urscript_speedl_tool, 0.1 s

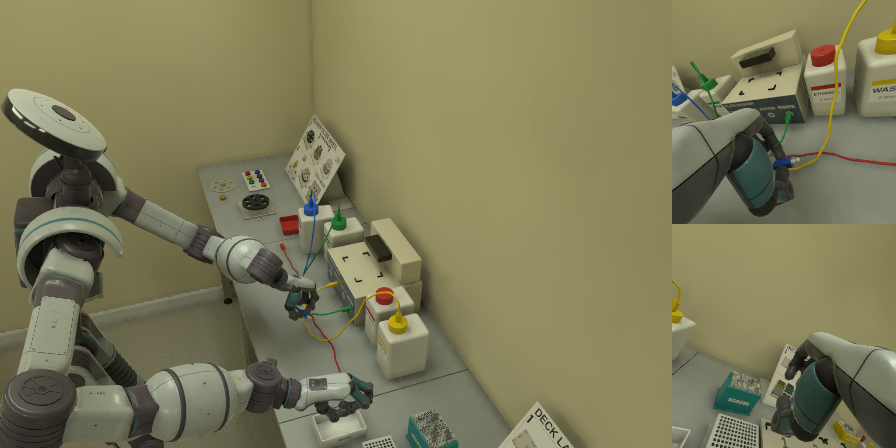R 46 1151 909, 54 84 3, 84 -54 6, 16, tips 24 33 133, 26 84 135, 8 54 93. L -103 1284 1378, 6 98 -16, -63 -9 -78, 2, tips 24 -41 133, 27 -72 135, 9 -56 78. Base. Camera 1394, 0 56 83, 100 0 0

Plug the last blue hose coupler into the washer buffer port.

speedl(in_tool([0.000, 0.000, 0.000, 0.00, 0.00, 0.00]), a=5) # right
rq_move(221) # right
set_thumb([0.000, 0.000, 0.000]) # right
set_index([0.000, 0.000, 0.000]) # right
set_middle([0.000, 0.000, 0.000]) # right
speedl(in_tool([-0.020, -0.053, -0.019, 0.01, 0.04, -0.53]), a=5) # left
rq_move(255) # left
set_thumb([0.000, 0.000, 0.000]) # left
set_index([0.000, 0.000, 0.000]) # left
set_middle([0.000, 0.000, 0.000]) # left
set_base([0.000, 0.000, 0.00])
